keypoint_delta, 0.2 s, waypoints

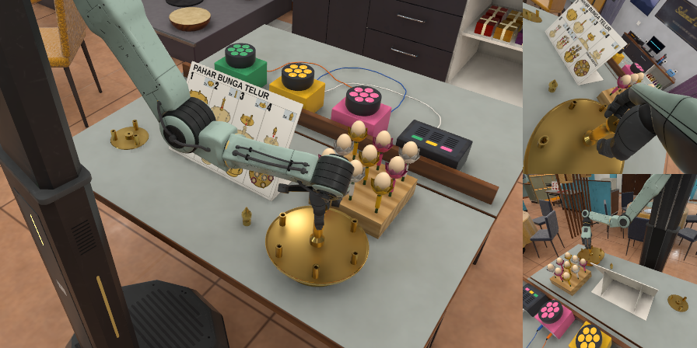R 142 883 866, 1 100 0, 17 0 99, 46, tips 20 24 149, 31 89 150, 8 89 150, -14 49 80. Base. Camera 1060, 0 66 75, 100 0 0

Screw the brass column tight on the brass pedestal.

R500499500505500496492500506t500500500m500500500r500500500 B500500500
